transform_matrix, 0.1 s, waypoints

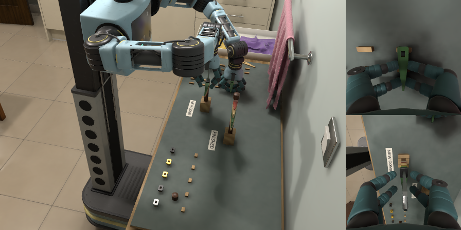R 362 53 169, 1 0 -100, 100 6 1, 27, tips 19 -21 131, 19 21 131, -19 21 131, -19 -21 131. L 449 241 8, 0 0 -100, 100 6 0, 9, tips 19 12 108, 19 -13 109, -19 -9 108, -19 9 108. Base. Camera 527 -1064 976, -20 73 -66, 96 27 2
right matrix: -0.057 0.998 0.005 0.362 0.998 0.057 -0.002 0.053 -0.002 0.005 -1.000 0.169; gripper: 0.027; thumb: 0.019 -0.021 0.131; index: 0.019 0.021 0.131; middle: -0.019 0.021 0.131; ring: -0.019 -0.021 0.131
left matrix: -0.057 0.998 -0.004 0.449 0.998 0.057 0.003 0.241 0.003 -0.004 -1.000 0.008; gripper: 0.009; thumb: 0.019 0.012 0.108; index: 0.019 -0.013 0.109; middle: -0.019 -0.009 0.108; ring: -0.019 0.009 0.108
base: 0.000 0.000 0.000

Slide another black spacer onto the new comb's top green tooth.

right matrix: -0.049 0.999 0.004 0.361 0.999 0.049 -0.005 0.021 -0.005 0.004 -1.000 0.179; gripper: 0.026; index: 0.019 0.022 0.131; middle: -0.019 0.021 0.130; ring: -0.019 -0.021 0.130
left matrix: -0.060 0.998 0.000 0.449 0.998 0.060 -0.005 0.241 -0.005 0.000 -1.000 0.023; gripper: 0.000; thumb: 0.019 0.007 0.105; index: 0.019 -0.005 0.103; middle: -0.019 -0.002 0.103; ring: -0.019 0.002 0.103
base: 0.001 0.000 0.000
